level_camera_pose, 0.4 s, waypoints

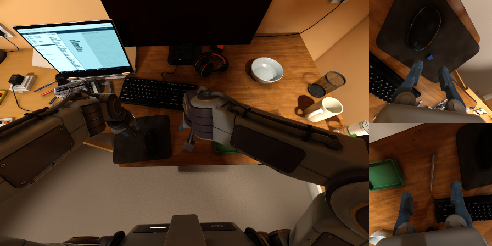R 33 437 151, 0 100 0, -100 0 -2, 72. L -198 459 153, 0 100 -1, -84 0 -55, 29. Base. Camera 1312, 0 93 36, 100 0 0
R508609288500600500400500498072 L451615288500600499416500445029 B500500500

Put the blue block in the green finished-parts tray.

L450619289500600500439500421029
